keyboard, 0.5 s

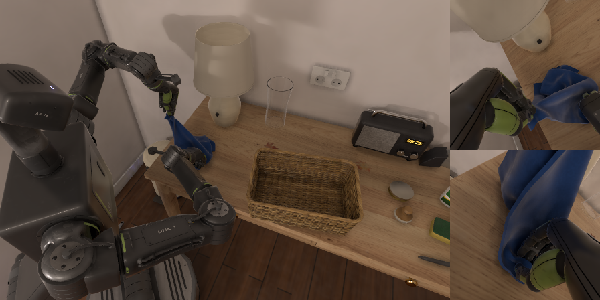R -155 848 692, 2 100 5, 36 -5 93, 10, tips 15 35 122, 21 60 124, 4 61 125, -13 59 122, -28 61 110. L -212 622 768, -9 98 -20, -40 -22 -89, 0, tips 14 -42 123, 21 -46 124, 2 -49 126, -13 -47 121, -28 -49 109. Camera 863, -2 73 68, 100 3 0

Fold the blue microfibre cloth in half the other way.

R> f1 w1 z2 thumb 0 -4 2 middle 0 -1 0 ring 0 -4 0 little 1 -4 0
